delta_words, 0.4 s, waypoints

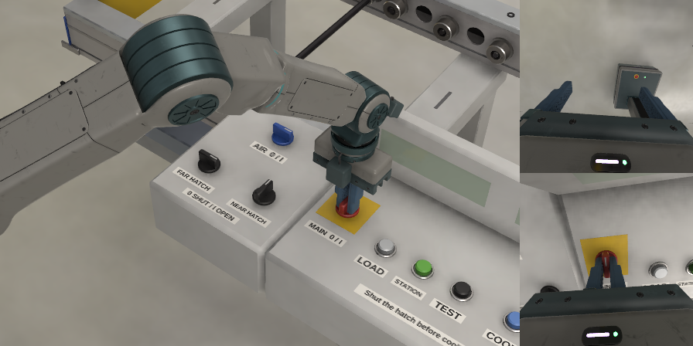R 128 1020 893, 0 100 0, 77 0 -64, 10. L -701 927 1315, 0 100 0, 79 0 -62, 110. Camera 2020, -1 73 68, 100 1 0

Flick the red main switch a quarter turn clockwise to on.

R away 1 ccw 1 close 10 L away 1 tipaway 0
